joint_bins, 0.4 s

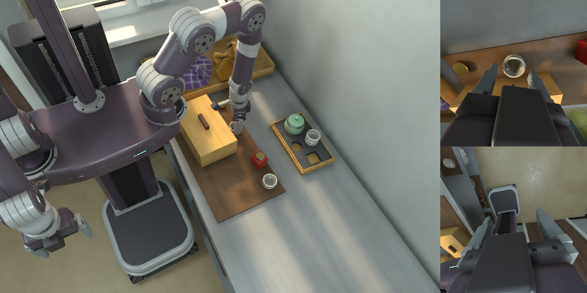R joints -4 -13 39 120 0 35 4, 304 -170 312, 0 0 -100, 0 -100 0, 94. L joints 97 43 38 105 -2 -5 -26, 29 469 67, 0 0 -100, 93 -36 0, 68. Torso joints 812. Base. Camera 663 34 1107, -46 27 -85, 46 88 3

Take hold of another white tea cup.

128 125 126 127 128 134 128 255 128 136 129 122 129 126 127 183 122 128 128 128
